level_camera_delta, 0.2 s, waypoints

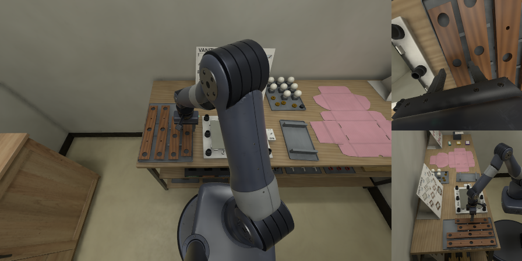R -43 652 417, -1 100 0, -100 -1 1, 57. Base. Camera 1515, 0 85 53, 100 0 0

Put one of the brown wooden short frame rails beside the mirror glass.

R502507516500501499500 B500500500
